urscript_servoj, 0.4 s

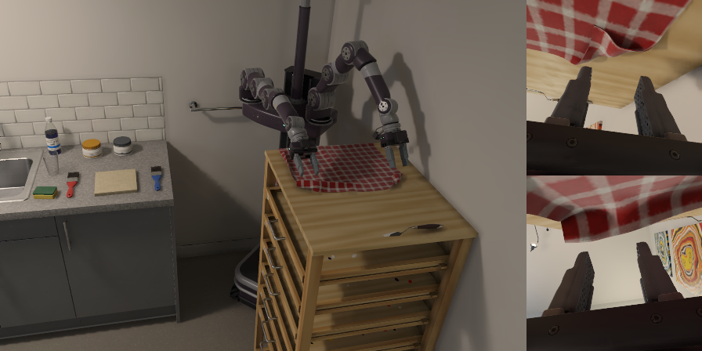R joints -49 85 -12 24 -10 17 11, 593 409 437, 64 66 -40, -72 70 0, 47. L joints 62 27 2 100 24 14 -31, 342 663 440, 38 49 -78, -79 61 0, 47. Torso joints 982. Camera 1979 1026 1334, -74 -43 -52, -53 85 5
servoj([-0.8571, 1.4803, -0.2109, 0.4107, -0.1805, 0.3041, 0.1937]) # right
rq_move(127) # right
servoj([1.0749, 0.4653, 0.0311, 1.7528, 0.4224, 0.2450, -0.5358]) # left
rq_move(126) # left
set_torso([0.982])

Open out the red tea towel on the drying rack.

servoj([-0.8544, 1.3845, -0.2029, 0.5128, -0.1570, 0.3294, 0.1707]) # right
servoj([1.0821, 0.4425, 0.0030, 1.7528, 0.3473, 0.3134, -0.4611]) # left
